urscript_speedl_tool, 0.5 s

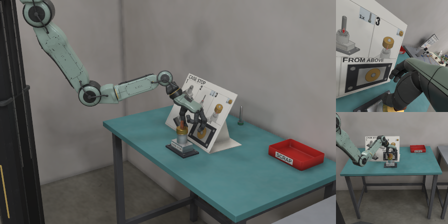R 107 791 1901, 0 100 0, 95 0 -32, 50, tips 26 26 148, 31 95 150, 9 95 150, -13 49 80. Base. Camera 907, 0 35 94, 100 1 0

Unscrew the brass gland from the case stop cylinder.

speedl(in_tool([-0.049, -0.066, 0.000, 0.00, 0.00, 0.14]), a=5)
rq_move(120)
set_thumb([-0.007, -0.005, 0.001])
set_index([0.000, 0.000, 0.000])
set_middle([0.000, 0.000, 0.000])
set_ring([0.000, 0.000, 0.000])
set_base([0.000, 0.000, 0.000])
